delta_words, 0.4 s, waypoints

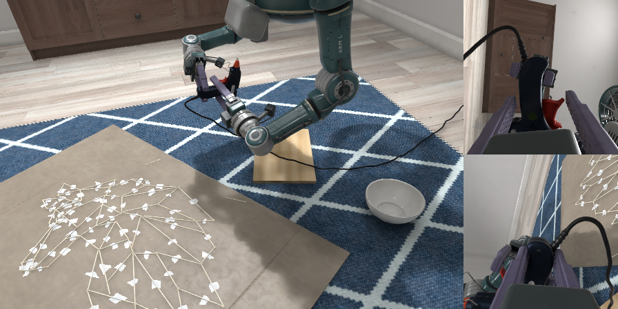R -109 456 906, 21 26 -94, -23 95 21, 30. L -73 446 899, -47 -21 86, -10 -95 -29, 62. Camera 766, -4 60 80, 100 7 0

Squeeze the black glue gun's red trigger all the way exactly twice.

R left 1 up 1 away 1 tipaway 0 close 30 L right 22 up 47 near 36 tipaway 0 close 1
